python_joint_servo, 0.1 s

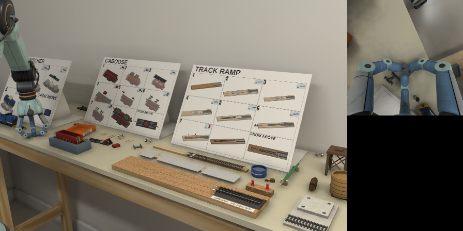R joints -46 19 106 -11 48 -71, 317 335 4, 1 1 -100, -55 84 0, 21, tips 0 -18 131, 17 8 133, -17 9 133. Torso joints 155. Base. Camera -297 -879 451, 74 61 -29, 63 -77 -2
arm.servo_j([-0.802, 0.324, 1.842, -0.196, 0.832, -1.231])
arm.gripper.move(0.021)
arm.move_thumb(0.000, -0.018, 0.131)
arm.move_index(0.017, 0.008, 0.133)
arm.move_middle(-0.017, 0.009, 0.133)
torso.move(0.155)
base.move(0.000, 0.000, 0.000)

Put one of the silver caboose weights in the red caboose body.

arm.servo_j([-0.804, 0.314, 1.837, -0.194, 0.846, -1.232])
arm.gripper.move(0.006)
arm.move_thumb(0.000, -0.017, 0.130)
arm.move_index(0.012, 0.006, 0.130)
arm.move_middle(-0.012, 0.007, 0.130)
